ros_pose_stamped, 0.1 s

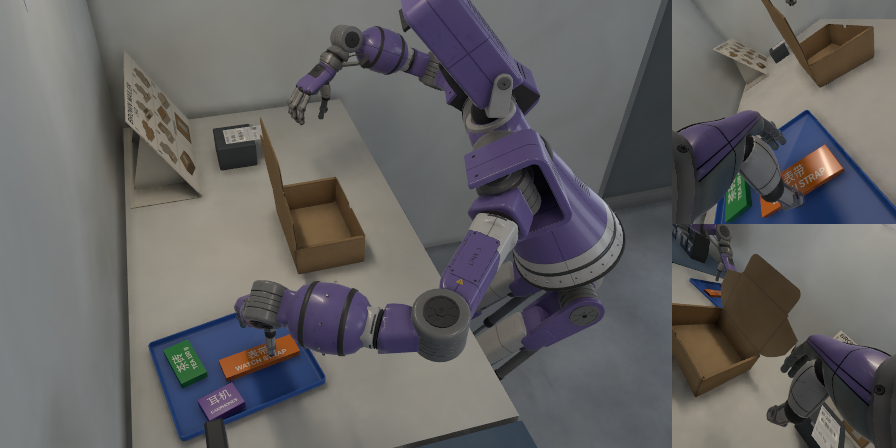R 501 -303 204, 12 12 -98, 69 70 18, 55, tips 15 12 125, 21 82 125, 4 82 125, -12 82 122. L 536 337 76, -1 0 -100, -50 87 0, 72, tips 15 -3 124, 21 -91 126, 4 -90 125, -12 -91 122. Base. Camera 326 1160 1063, 6 -77 -64, -100 -7 0
right_pose: {position: {x: 0.5014, y: -0.3029, z: 0.2041}, orientation: {x: 0.378, y: 0.922, z: 0.081, w: 0.034}}
right_gripper: {position: 0.0547}
right_thumb: {thumb_x: 0.0151, thumb_y: 0.0121, thumb_z: 0.1246}
right_index: {index_x: 0.0207, index_y: 0.0817, index_z: 0.1251}
right_middle: {middle_x: 0.0042, middle_y: 0.0818, middle_z: 0.1251}
right_ring: {ring_x: -0.0122, ring_y: 0.0823, ring_z: 0.1216}
left_pose: {position: {x: 0.5356, y: 0.3368, z: 0.0756}, orientation: {x: 0.257, y: -0.966, z: -0.001, w: 0.003}}
left_gripper: {position: 0.0723}
left_thumb: {thumb_x: 0.0150, thumb_y: -0.0030, thumb_z: 0.1244}
left_index: {index_x: 0.0210, index_y: -0.0905, index_z: 0.1256}
left_middle: {middle_x: 0.0037, middle_y: -0.0900, middle_z: 0.1255}
left_ring: {ring_x: -0.0121, ring_y: -0.0913, ring_z: 0.1218}
base: {forward: 0.0000, left: 0.0000, turn_left: 0.000}

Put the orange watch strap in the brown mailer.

right_pose: {position: {x: 0.5011, y: -0.3031, z: 0.2042}, orientation: {x: 0.378, y: 0.922, z: 0.081, w: 0.034}}
right_gripper: {position: 0.0543}
right_index: {index_x: 0.0207, index_y: 0.0811, index_z: 0.1254}
right_middle: {middle_x: 0.0042, middle_y: 0.0816, middle_z: 0.1253}
right_ring: {ring_x: -0.0121, ring_y: 0.0827, ring_z: 0.1216}
left_pose: {position: {x: 0.5398, y: 0.3411, z: 0.0379}, orientation: {x: 0.258, y: -0.966, z: -0.001, w: 0.001}}
left_gripper: {position: 0.0721}
left_index: {index_x: 0.0209, index_y: -0.0908, index_z: 0.1255}
left_middle: {middle_x: 0.0037, middle_y: -0.0909, middle_z: 0.1254}
left_ring: {ring_x: -0.0121, ring_y: -0.0914, ring_z: 0.1218}
base: {forward: 0.0000, left: -0.0001, turn_left: 0.000}
